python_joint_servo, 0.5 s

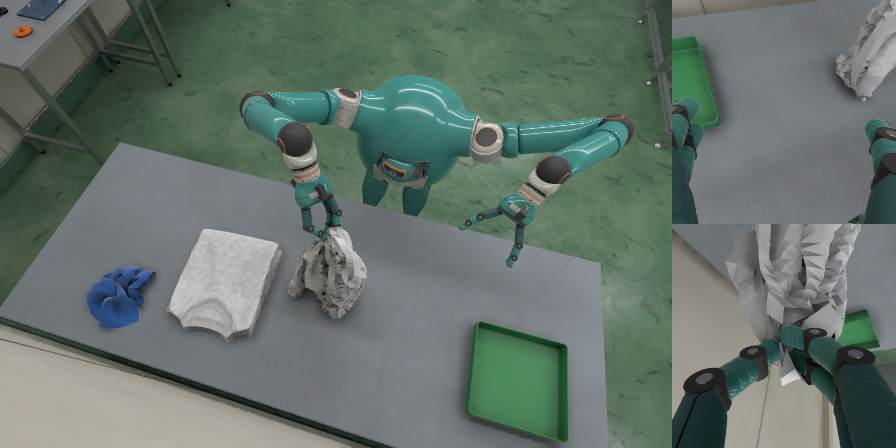R joints 138 70 -72 84 -68 82 81, 578 -133 421, 40 40 -82, -83 53 -15, 0, tips 0 -11 147, 12 5 147, -12 8 148. L joints 92 123 -40 132 -64 53 -64, 439 268 320, 61 -35 -71, -39 -91 12, 126, tips 0 75 145, 12 -74 147, -12 -74 147. Torso joints 404. Base. Camera 961 -3 1218, -45 -13 -88, -28 96 1
right.servo_j([2.401, 1.226, -1.260, 1.458, -1.183, 1.428, 1.406])
right.gripper.move(0.000)
right.move_thumb(0.000, -0.011, 0.147)
right.move_index(0.012, 0.005, 0.147)
right.move_middle(-0.012, 0.008, 0.148)
left.servo_j([1.597, 2.138, -0.690, 2.308, -1.123, 0.927, -1.120])
left.gripper.move(0.126)
left.move_thumb(0.000, 0.075, 0.145)
left.move_index(0.012, -0.074, 0.147)
left.move_middle(-0.012, -0.074, 0.147)
torso.move(0.404)
base.move(0.000, 0.000, 0.000)

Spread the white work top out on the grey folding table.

right.servo_j([2.400, 1.230, -1.259, 1.463, -1.185, 1.423, 1.411])
right.move_thumb(0.000, 0.021, 0.128)
right.move_index(0.012, -0.018, 0.134)
right.move_middle(-0.012, -0.017, 0.134)
left.servo_j([1.596, 2.138, -0.691, 2.309, -1.123, 0.925, -1.120])
